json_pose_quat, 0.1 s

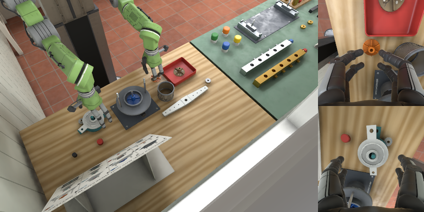R 481 -175 84, -1 -6 -100, -97 -26 3, 126, tips 18 -72 147, 18 72 147, -18 72 147, -18 -72 147. L 422 163 49, 0 0 -100, 100 0 0, 34, tips 18 25 147, 18 -25 147, -18 -25 146, -18 25 146. Base. Camera 1019 -218 901, -43 30 -85, 58 82 0
{"right": {"position": [0.481, -0.175, 0.084], "rotation": [0.027, 0.793, -0.609, 0.014], "gripper": 0.126, "thumb": [0.018, -0.072, 0.147], "index": [0.018, 0.072, 0.147], "middle": [-0.018, 0.072, 0.147], "ring": [-0.018, -0.072, 0.147]}, "left": {"position": [0.422, 0.163, 0.049], "rotation": [0.000, 0.707, 0.707, 0.002], "gripper": 0.034, "thumb": [0.018, 0.025, 0.147], "index": [0.018, -0.025, 0.147], "middle": [-0.018, -0.025, 0.146], "ring": [-0.018, 0.025, 0.146]}, "base": [0.000, 0.000, 0.000]}

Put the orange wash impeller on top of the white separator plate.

{"right": {"position": [0.481, -0.185, 0.073], "rotation": [0.049, 0.795, -0.604, -0.008], "gripper": 0.107, "thumb": [0.019, -0.061, 0.147], "index": [0.018, 0.062, 0.147], "middle": [-0.018, 0.062, 0.147], "ring": [-0.018, -0.061, 0.147]}, "left": {"position": [0.423, 0.162, 0.037], "index": [0.018, -0.026, 0.147], "ring": [-0.018, 0.024, 0.147]}}
